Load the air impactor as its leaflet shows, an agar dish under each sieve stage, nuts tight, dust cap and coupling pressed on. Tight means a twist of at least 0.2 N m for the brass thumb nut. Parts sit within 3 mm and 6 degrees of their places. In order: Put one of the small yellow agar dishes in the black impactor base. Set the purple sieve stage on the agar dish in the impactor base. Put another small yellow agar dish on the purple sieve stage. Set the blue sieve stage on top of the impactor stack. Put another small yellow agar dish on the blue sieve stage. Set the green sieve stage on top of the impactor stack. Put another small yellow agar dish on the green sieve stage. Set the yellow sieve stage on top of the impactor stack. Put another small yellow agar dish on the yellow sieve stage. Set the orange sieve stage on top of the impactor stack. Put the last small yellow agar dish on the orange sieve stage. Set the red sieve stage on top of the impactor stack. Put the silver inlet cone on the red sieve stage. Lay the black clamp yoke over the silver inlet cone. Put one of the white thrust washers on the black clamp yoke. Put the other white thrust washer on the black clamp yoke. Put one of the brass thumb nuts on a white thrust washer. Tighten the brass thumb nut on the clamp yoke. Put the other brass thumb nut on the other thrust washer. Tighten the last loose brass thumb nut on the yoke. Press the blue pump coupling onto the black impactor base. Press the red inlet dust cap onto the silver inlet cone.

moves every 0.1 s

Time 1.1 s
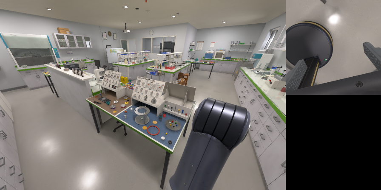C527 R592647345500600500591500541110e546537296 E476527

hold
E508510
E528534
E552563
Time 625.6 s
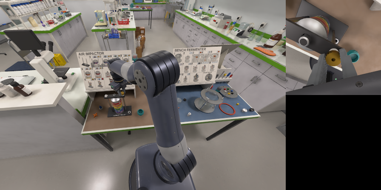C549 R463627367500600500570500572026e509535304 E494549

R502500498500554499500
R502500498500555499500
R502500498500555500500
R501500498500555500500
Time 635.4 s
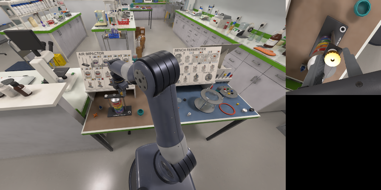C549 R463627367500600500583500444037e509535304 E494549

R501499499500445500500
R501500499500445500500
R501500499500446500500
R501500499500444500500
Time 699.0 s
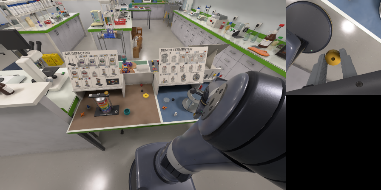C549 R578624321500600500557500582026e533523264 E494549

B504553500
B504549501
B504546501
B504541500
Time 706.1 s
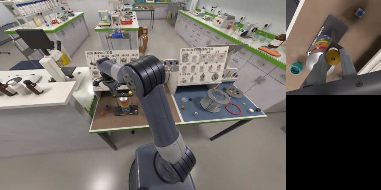C549 R449626367500600500418500557026e501539306 E494549

R502500499500522500500
R502500499500544500500
R502500499500551500500
R501500499500551500500
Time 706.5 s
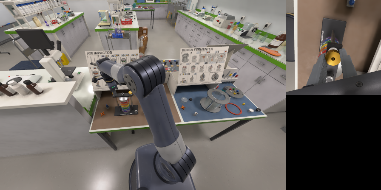C549 R449626367500600500457500590026e501539306 E494549

R501500499500552500500
R501500499500553500500
R501500499500553500500
R502500500500552501500
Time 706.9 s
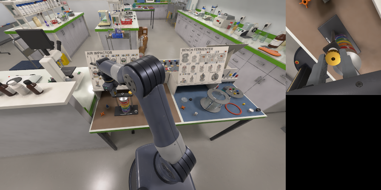C549 R449626367500600500534500594026e501539306 E494549

R502500500500552501500
R502500500500553500500
R502500500500552500500
R502500500500552500500
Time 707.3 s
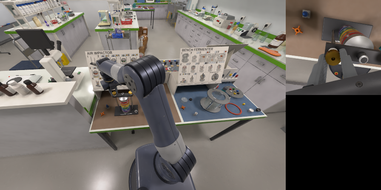C549 R449626367500600500590500543026e501539306 E494549

R502500500500552500500
R502500501500552500500
R502500501500552500500
R502500501500553500500
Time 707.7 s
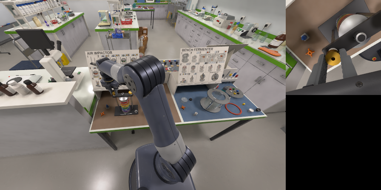C549 R449626367500600500594500467026e501539307 E494549

R502500501500553500500
R502500501500553500500
R503500501500553500500
R503500501500553500500
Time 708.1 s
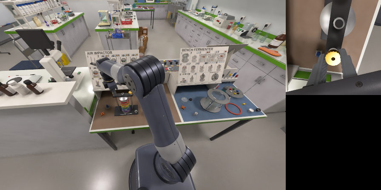C549 R449626367500600500543500410026e501539307 E494549

R503500500500553500500
R503500500500553500500
R503500500500552499500
R503500500500549499514
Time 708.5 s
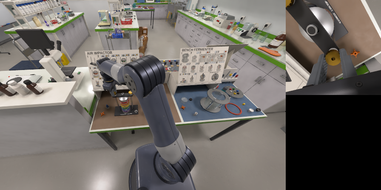C549 R449626367500600500466500406026e501539307 E494549

R503500500500531499511
hold
hold
hold
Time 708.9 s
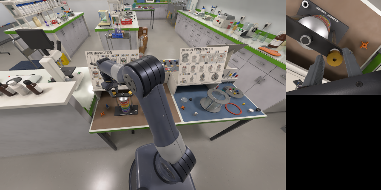C549 R449627367500600500442500419037e501540307 E494549

hold
hold
R501499499500477501500
R501499499500454501500
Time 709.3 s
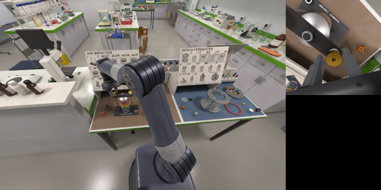C549 R449627367500600500463500407037e501540307 E494549

R501499499500446500500
R501499499500445500500
R501499499500446500500
R502499499500446500500
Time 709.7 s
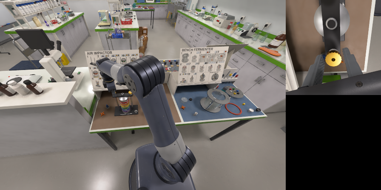C549 R449627367500600500543500410037e501540307 E494549

R501500499500445500500
R501500499500445500500
R501499499500444500500
R502498500500446501500
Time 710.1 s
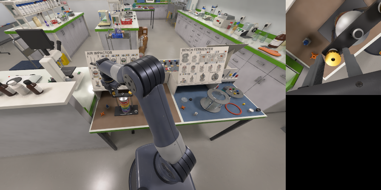C549 R449627367500600500596500471037e501539306 E494549

R501499500500446500500
R501499499500445500500
R501499499500445500500
R502499499500445500500
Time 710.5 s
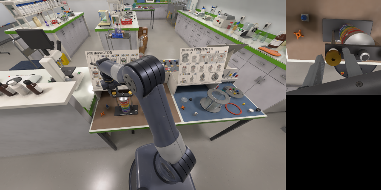C549 R449627367500600500586500550037e501539306 E494549

R501500499500446500500
R501499499500445500500
R501499500500444500500
R501499500500445500500
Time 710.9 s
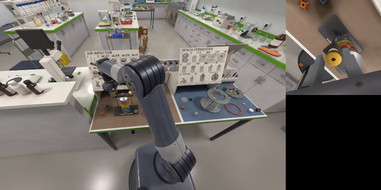C549 R449627367500600500522500598037e501539306 E494549

R502500499500445500500
R502499499500445500500
R501499499500445500500
R501499500500445500500
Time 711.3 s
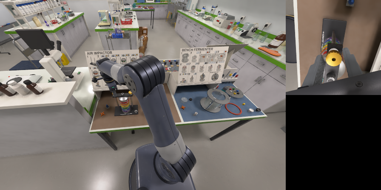C549 R449627367500600500443500582037e501539307 E494549

R501499499500445500500
R501499499500446500500
R501499499500445500500
R501499500500444501500
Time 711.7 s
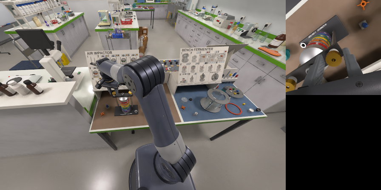C549 R449627367500600500401501514037e501540307 E494549

R501499500500445501500
R502499500501448500500
R502499499501468500500
R501499499500488500500
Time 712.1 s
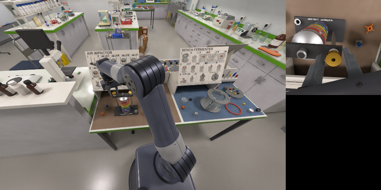C549 R449627367500600500410500456037e501539306 E494549

hold
R501500500500500500480
hold
R502499499
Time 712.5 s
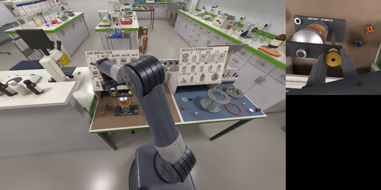C549 R449627367500600500411500455026e501540307 E494549

hold
hold
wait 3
R501499499500524500500
R501499499500547501500
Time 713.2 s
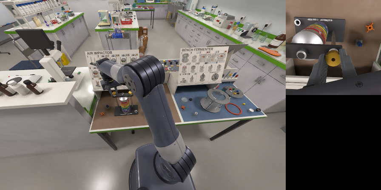C549 R449627367500600500406500467025e501539306 E494549

R502499499500555501500
R502499499500554500500
R502499499500554500500
R502499499500555500500
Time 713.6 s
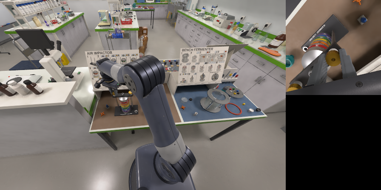C549 R449627367500600500407500538025e501539306 E494549

R502499499500556500500
R502499499500554500500
R502499499500555500500
R502499499500555500500
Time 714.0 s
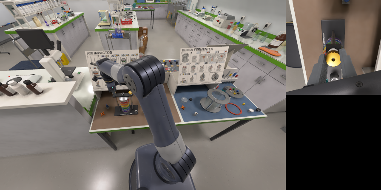C549 R449627367500600500475500597025e501539306 E494549

R501499499500556500500
R501500499500555500500
R501499499500555500500
R501499499500554500500
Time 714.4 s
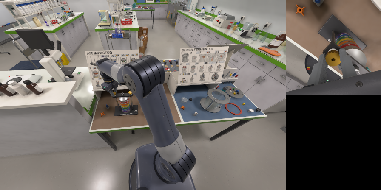C549 R449627367500600500555500583025e501540307 E494549

R501499499500554500500
R502499499500555500500
R502499499500555500500
R502499499500555500500
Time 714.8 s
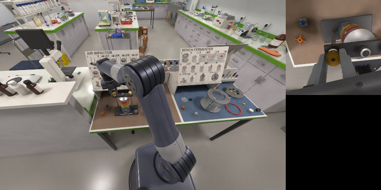C549 R449627367500600500597500526025e501539306 E494549

R502499499500555500500
R501499499500555500500
R501499499500555500500
R501499499500555500500
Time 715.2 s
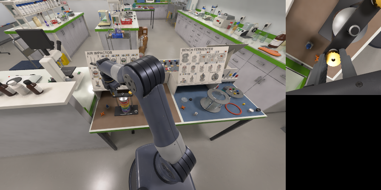C549 R449627367500600500579500439025e501540307 E494549

R501499499500556500500
R501500499500555500500
R501500499500555500500
R501500499500555500500
